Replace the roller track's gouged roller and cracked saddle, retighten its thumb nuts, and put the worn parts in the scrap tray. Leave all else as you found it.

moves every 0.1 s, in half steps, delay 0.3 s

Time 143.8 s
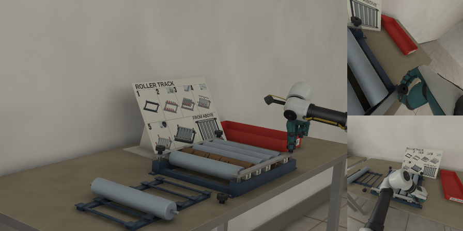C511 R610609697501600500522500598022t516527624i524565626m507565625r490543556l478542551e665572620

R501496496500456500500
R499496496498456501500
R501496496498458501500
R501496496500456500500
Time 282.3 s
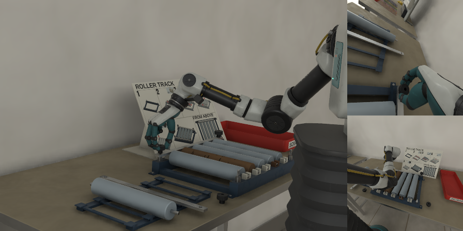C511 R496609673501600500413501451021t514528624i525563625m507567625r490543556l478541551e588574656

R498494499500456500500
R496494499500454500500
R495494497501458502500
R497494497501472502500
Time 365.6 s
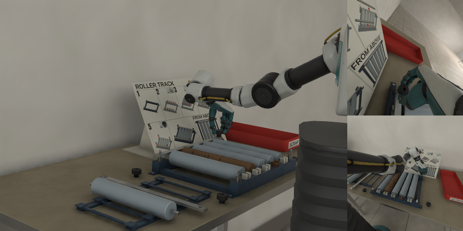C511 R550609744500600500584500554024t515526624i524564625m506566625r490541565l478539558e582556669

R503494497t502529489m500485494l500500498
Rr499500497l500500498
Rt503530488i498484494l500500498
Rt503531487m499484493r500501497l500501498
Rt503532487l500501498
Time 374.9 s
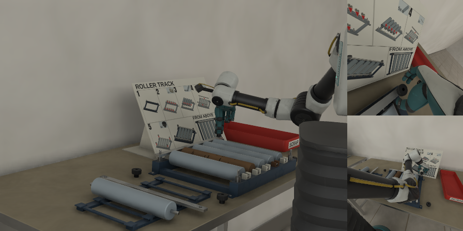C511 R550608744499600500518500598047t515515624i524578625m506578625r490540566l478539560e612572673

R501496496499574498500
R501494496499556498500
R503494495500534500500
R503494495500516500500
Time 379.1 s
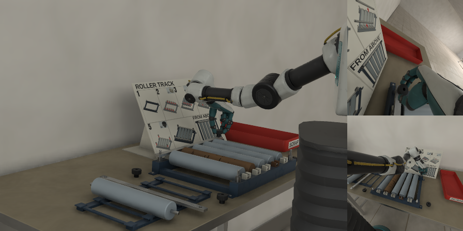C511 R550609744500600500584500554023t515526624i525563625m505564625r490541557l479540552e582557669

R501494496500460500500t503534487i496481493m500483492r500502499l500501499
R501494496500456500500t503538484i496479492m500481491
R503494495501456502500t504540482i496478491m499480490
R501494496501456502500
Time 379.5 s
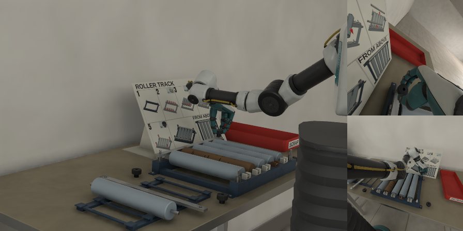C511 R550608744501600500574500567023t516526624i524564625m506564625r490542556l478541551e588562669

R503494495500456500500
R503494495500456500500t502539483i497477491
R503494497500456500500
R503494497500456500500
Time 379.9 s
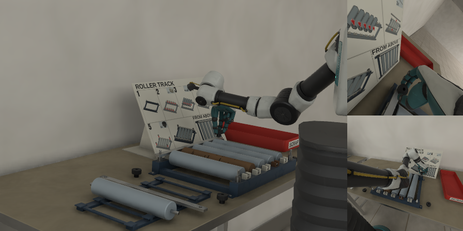C511 R550608744500600500552500586022t517526624i523564625m504563625r490543556l478542550e598569669

R503494497500456500500
R503494495498456501500
R503494495498458501500t500538483
R503494495500458500500
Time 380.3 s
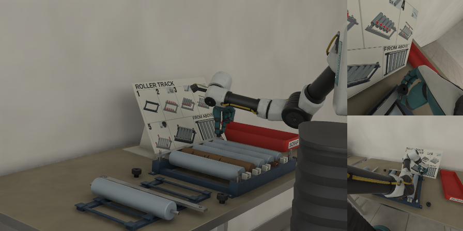C511 R550608744500600500525499597022t517526624i522565626m504563625r490543556l478542550e608572671

R503494497500456500500
R503494497500456500500
R503494497498456501500
R503494497499458502500
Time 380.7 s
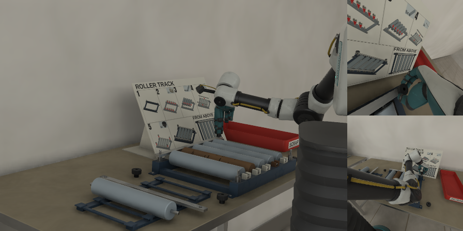C511 R550608744501600500497500600022t516527624i522565626m504563625r490543556l478542550e617572674

R503494497501458502500t500538483i498476490m502480490
R505494497500456500500
R503494497500456500500
R503494497498456501500
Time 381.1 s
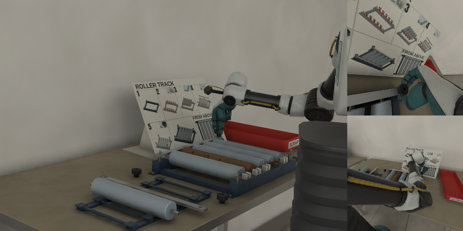C511 R550608744500600500469500595022t516527624i522565626m504564625r490543556l478542550e627568679

R505494497500458500500
R506494498500456500500t509537484i495480491
R506494498500456500500
R506494500498458501500t512537484m496476489
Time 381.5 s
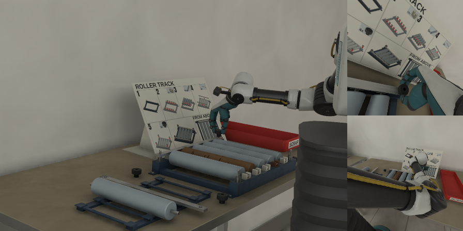C511 R549608744500600500443500582021t508528623i526562625m509566625r490543556l478542550e635563683

R506494500498458501500
R506494498500458500500t513537484
R506494498500458500500
R506494498500458500500
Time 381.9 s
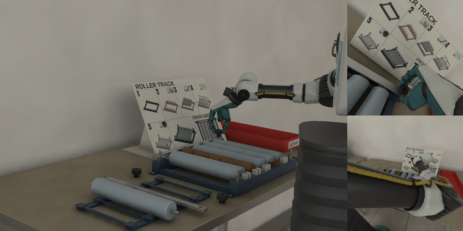C511 R550608744500600500422500563021t509528623i526562625m511566625r490543556l478542550e639556687

R505494497500456500500t512538483i494479491
R505494497500456500500
R505494497499456498500
R505494497498456499500t512538483
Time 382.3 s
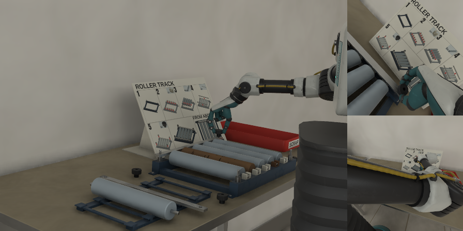C511 R550608744500600500408500539022t511527624i527562625m511566625r490543556l478542550e639552690

R505494497498458501500
R505494497498458501500
R505494497500458500500
R505494495499456498500
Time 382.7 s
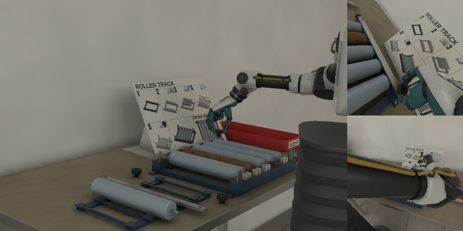C511 R550608744500600500401500511022t515527624i526563625m511566625r490543556l478542550e635551691

R507494494499456498500
R507494494500456500500
R507494494500462500500
R509494494500470500500
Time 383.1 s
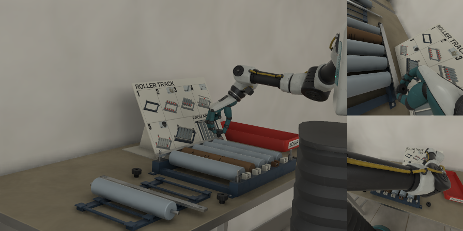C511 R549608745500600501401500483023t519526624i526563625m510564625r490543556l478542550e626552690

R509494494499482498500
hold
R509494494499498498500
Rt502540482
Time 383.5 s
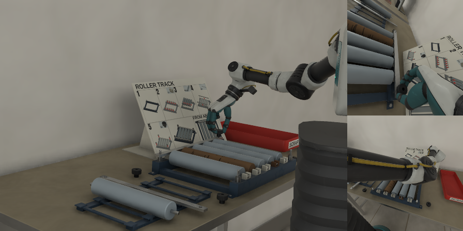C511 R549608744499600501408500461022t520526624i526563625m510564625r490543556l478542550e614550689

hold
Rt501527491i496485495m496485493
Rt501507499i499497499m499496499
Rt501498500i500501500m501501500
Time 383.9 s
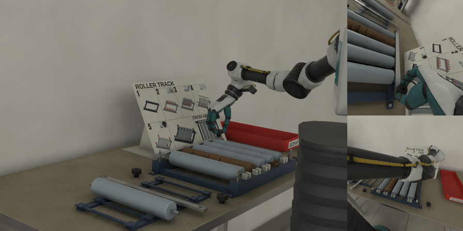C511 R549608744500600501409500458022t520526624i526563625m510564625r490543556l478542550e611549689

Rt502497500i501503500m502503500
Rt501494499i500506499m501506499r500499501l500500501
Rt498489500i500514500m500513499r500498504l500498503
Rt496492500i498512500m497513499r500499503l501497504
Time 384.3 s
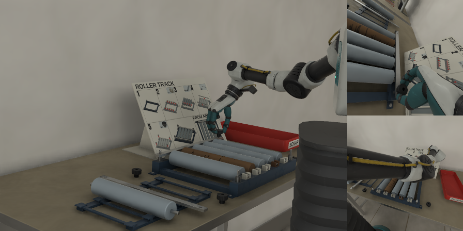C511 R549608744500600501409500458027t519524625i526566626m510566626r490543556l478542550e611549689

Rt496496500i498507500m496507500r500498506l500499504
Rt497500500i498500500m496500500r500499504l501500503
Rr500500504l500500502
R503496495500504500500t499501500r500500503l500500502
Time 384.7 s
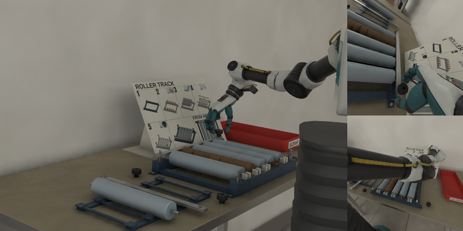C511 R550608744500600500409500459049t517515624i525578625m509580625r490542559l478539554e611549689

R503496497500518500500l500500502
R503496497500536500500r500500502
R503496497500554500500r500500501l500500502
R505494495501566502500
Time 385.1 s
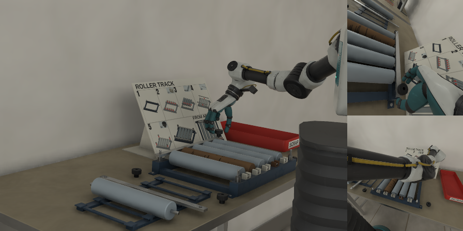C511 R550608744500600500408500460047t515515624i524578625m506578625r490541564l478540557e612549689

R503494495501572502500l501500501
R502496493501574502500l501499501
R498496494500572500500
R498496494500572500500
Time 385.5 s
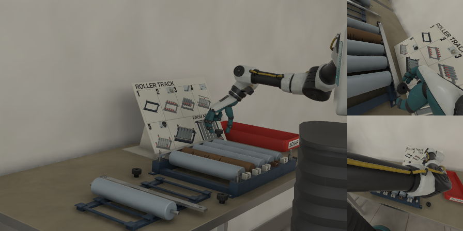C511 R550608745501600500400501495047t515515624i524577625m506578625r490541566l478540559e627552690

R497496497501574502500
R499498496501580502500
R499498496501582502500
R499496498500584500500
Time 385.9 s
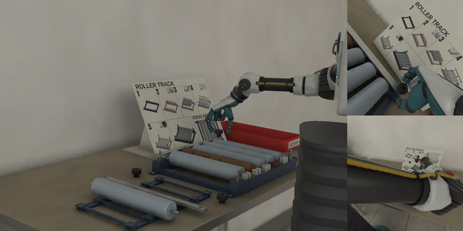C511 R550608744501600500409501541047t515516624i524577625m506578625r490541566l479539560e639551690

R499496498500584500500
R499498498500584500500
R499498496500584500500
R499498498499582498500
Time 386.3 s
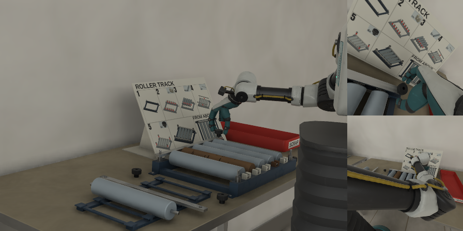C511 R550608744500600500443500582047t515516624i524577625m506578625r490541566l479539560e637560685

R499498496499584498500
R501498496499584498500
R501498496499584498500
R501498496499582498500
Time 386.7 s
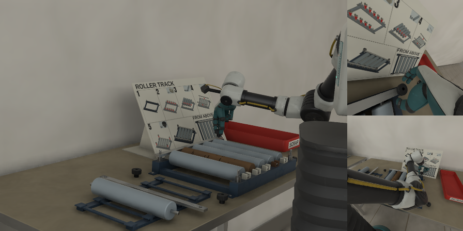C511 R550608744499600500494500600047t515516624i524577625m506578625r490541566l479539560e623570677

R499498496499582498500
R501496496499584498500
R501496496498576499500
R501496496499562498500
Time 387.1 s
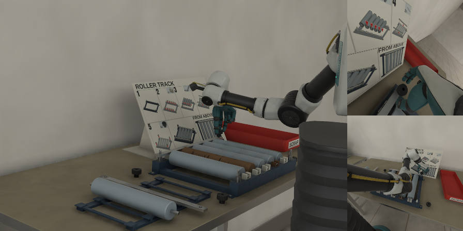C511 R550608744499600501546500589047t515516624i524577625m506578625r490541566l479539560e604571671

R501496496500542500500
hold
R505494497500506500500
hold
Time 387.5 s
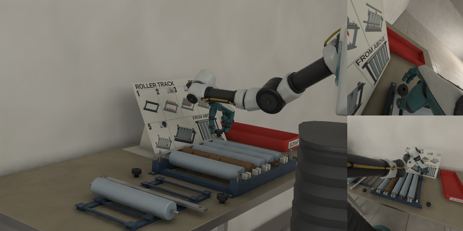C511 R550608744500600500581500558047t515516624i524577625m506578625r490541566l479539560e586560669

hold
Rt500505500i500495500m500496500
hold
Ri500495500m500496501
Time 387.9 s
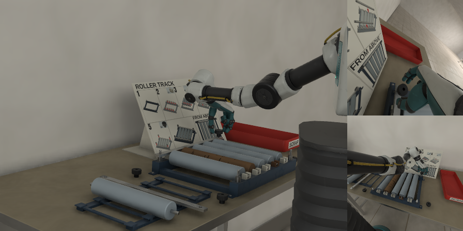C511 R550608744500600500584500554047t515516624i524577625m506578625r490541566l479539560e582557669

Rt500504500i500495500m500496501
Ri500495500m500496500
Rt500504500i500495500m500494500
Rt500504500i500495500m500494500
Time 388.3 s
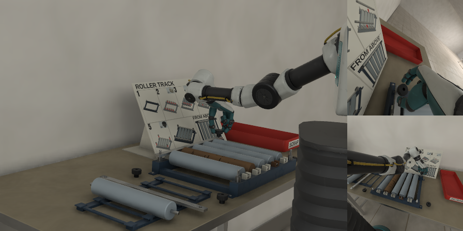C511 R550608744500600500584500554038t515520624i524572625m506574625r490541566l479539560e582557669

Rt500504500i500495500m500495500
Rt500499500i500499500m500494500
Rm500494500
Rt501514497i499492498m500494498r500500499l500500499
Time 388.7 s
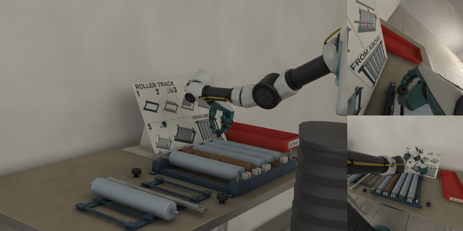C511 R550608744500600500584500554028t515524624i524567626m506567626r490541566l479539560e582557669

Rt503530490i498485495m499489494r500500497l500500497
Rt503536487i498482494m499486492l501500497
Rt503530490i498485495m500487494r500500497
R501496498500498500500r500500497l501501497
R503496497500490500500i497484495
R501494498500478500500t504530489m499486494r500500497l500500498
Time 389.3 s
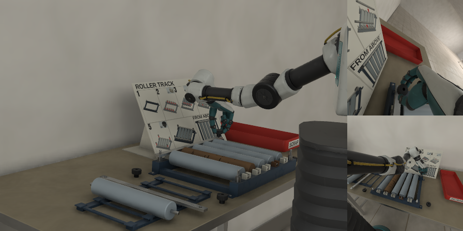C511 R550608744500600500584500554023t515526624i524565625m506564625r490540563l479539557e582557669

R501494498500466500500t504532487i497483494m499485493r500501497l500500498
R501494498500460500500
R503494497501458502500t504533486i496482493m499484492r500501498l500501498
R503494497501458502500t505537484i496480492m499482491r499501498
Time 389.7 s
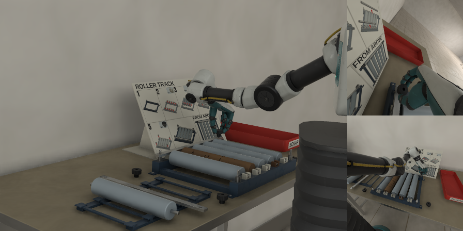C511 R550608744500600500581500559023t515526624i525565626m507564625r490540560l479540554e585559669

R501494498500456500500i496479492
R501494498500456500500t503538483r500501499l500501499
R501494498500456500500i497478491r500501499
R501494498500458500500
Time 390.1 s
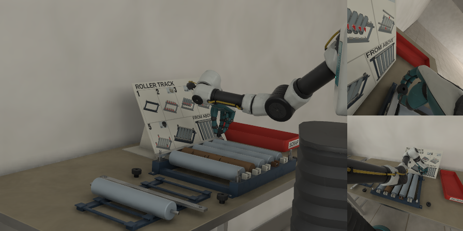C511 R550608744500600500562500578022t517527624i524565626m505564625r490542557l479540552e594567669

R501494498500458500500
R501494498501456502500
R501494498501456502500
R501494496500456500500
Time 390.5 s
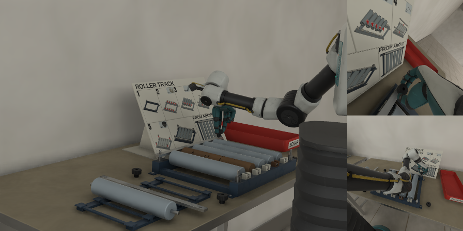C511 R550608744500600500537500593022t517527624i524565625m505563625r490543556l478541551e604571671

R501492496500458500500t501538483
R501492496500458500500
R501492496500458500500
R501492496500458500500
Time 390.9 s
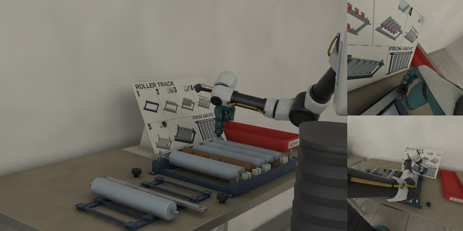C511 R550608744500600500509500600022t517527624i524565625m505563625r490543556l478541551e615572673

R501492498501456502500
R503494497501456502500
R503496497500456500500
R501496498498458501500
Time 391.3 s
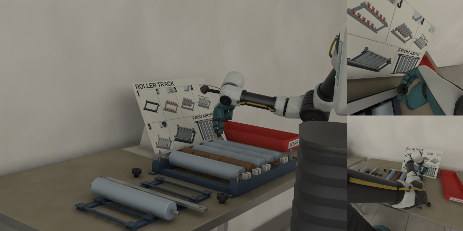C511 R550608744501600500481500598022t516527624i524565625m505564625r490543556l478541551e624570677

R502498499498458501500
R501498498500458500500
R501496498500458500500
R501496498500456500500
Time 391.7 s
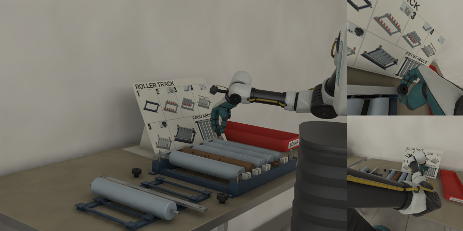C511 R550607744500600500454500589022t515527624i525565625m505564625r490543556l478541551e633564682

R501496498500456500500
R501496498500456500500
R501494498498458501500
R501494498498458501500
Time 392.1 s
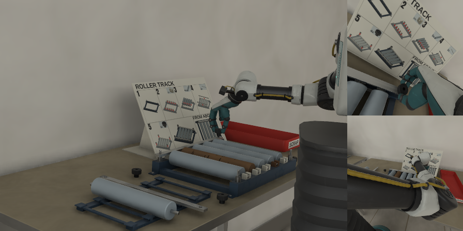C511 R550607744500600500431500572022t515527624i525565625m505564625r490543556l478541551e638558686

R501494498500458500500
R501494498500458500500
R501496498500458500500
R501496498500456500500
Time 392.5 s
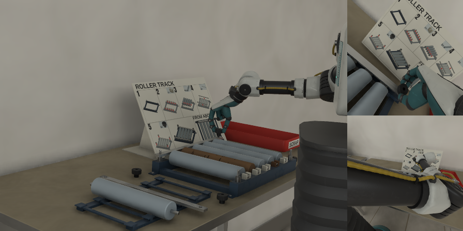C511 R550607744500600500413500550022t515527624i525565625m505564625r490543556l478541551e640552689

R501496498500456500500
R501496498500458500500
R503496497500458500500
R503496497500456500500
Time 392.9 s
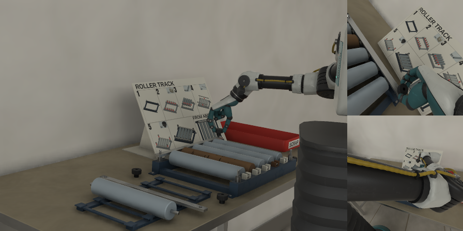C511 R550607744500600500403500524022t515527624i525564625m505564625r490543556l478541551e637550691

R503494497500456500500
R503494497500456500500
R503494497502458499500
R503494497502460499500
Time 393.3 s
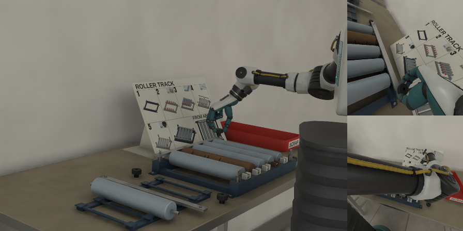C511 R550607744500600500400500496022t515527624i525565625m505564625r490543556l478541551e630551691

R503494497502468499500
R503494495500478500500
hold
R503494495499496498500
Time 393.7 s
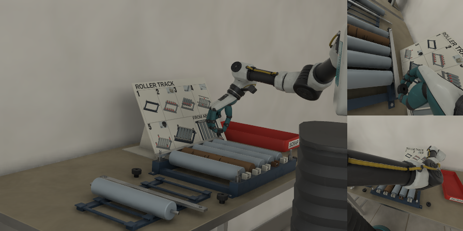C511 R550607744500600500405500468022t515527624i525564625m505564625r490543556l478541551e618551690

hold
hold
R503488495
R503480495
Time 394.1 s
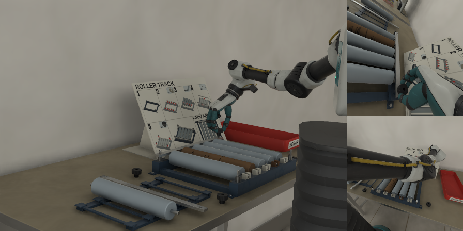C511 R550607744500600500409500459022t515527624i525564625m505564625r490543556l478541551e612549689

R503472495
R505468497502502501500
R516468504502510501500
R528474513500520500500t505538483i496478491
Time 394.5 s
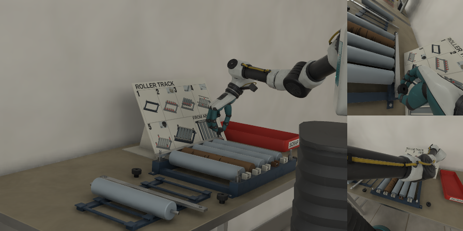C511 R550606744500600499409500459022t515527624i525564625m505564625r490543556l478541551e612549689

R543486522498532501500
R549498528500540500500
R553506529500544500500
R549512528501542502500
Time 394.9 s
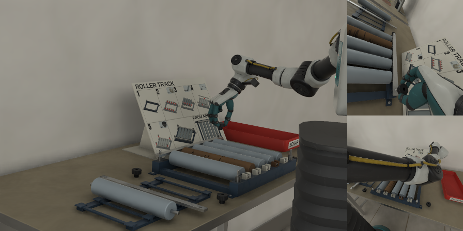C511 R552601746500600500407500464022t515527624i525564625m505564625r490543556l478541551e619548691

R544524524501534502500
R534538520500528500500
R526550514500522500500
R519556509500516500500
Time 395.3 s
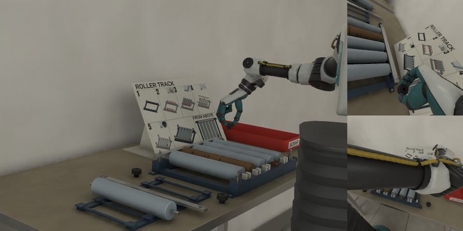C511 R561602752500600500400500490022t515527624i525564625m505564625r490543556l478541551e634543694

R514560505502510499500
R506558498
R503548495
R501536496500500500500
